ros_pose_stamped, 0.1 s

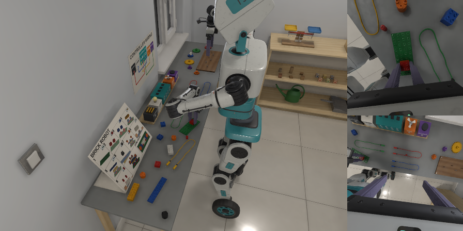R 270 -410 1095, 0 0 -100, 0 -100 0, 128. L 298 -20 760, 0 0 -100, 92 -39 0, 31. Base. Camera 66 1166 1897, 22 -71 -67, -96 -27 -3
right_pose: {position: {x: 0.2699, y: -0.4100, z: 1.0955}, orientation: {x: -1.000, y: 0.000, z: 0.000, w: 0.001}}
right_gripper: {position: 0.1280}
left_pose: {position: {x: 0.2975, y: -0.0197, z: 0.7601}, orientation: {x: 0.832, y: 0.554, z: -0.001, w: 0.000}}
left_gripper: {position: 0.0306}
base: {forward: 0.0000, left: 0.0000, turn_left: 0.000}

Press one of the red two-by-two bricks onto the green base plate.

left_pose: {position: {x: 0.2976, y: -0.0193, z: 0.7587}, orientation: {x: 0.832, y: 0.554, z: -0.001, w: 0.001}}
left_gripper: {position: 0.0002}
base: {forward: -0.0002, left: 0.0000, turn_left: 0.000}
